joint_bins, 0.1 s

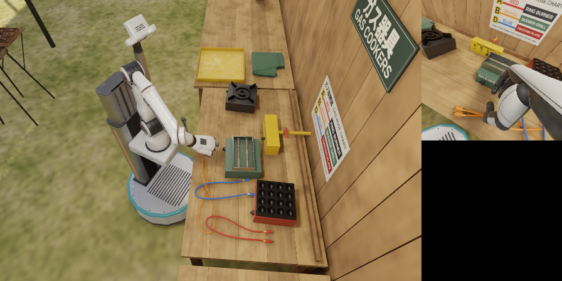R joints 22 -17 135 24 71 -86, 406 31 958, -20 26 -94, 87 49 -5, 11, tips 24 43 155, 25 90 157, 9 62 105, -14 57 94, -31 55 84. Torso joints 423. Base. Camera 888 -733 2212, -30 52 -80, 88 48 -2

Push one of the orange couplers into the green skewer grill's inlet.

129 128 132 131 131 115 21 128 128 128 128 128 128 128 128 128 128 128 128 128 128 128 128 128 128 128
